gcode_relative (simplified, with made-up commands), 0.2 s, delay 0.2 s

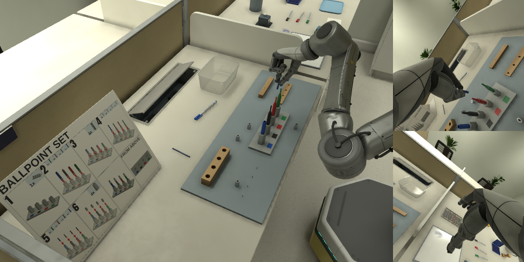R 605 -319 417, 0 0 -100, 100 0 0, 104, tips 9 -10 133, 25 112 135, 7 113 135, -11 113 131. L 578 157 209, 15 17 -98, -94 34 -8, 0, tips 16 -38 135, 18 -55 135, 7 -47 73, -11 -45 65. Base. Camera 394 1125 865, 33 -65 -69, -89 -46 1

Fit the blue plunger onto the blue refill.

T1 G91 G1 X-0.1 Y0.5 Z0.2
T2 G91 G1 X-1.0 Y42.9 Z-12.8
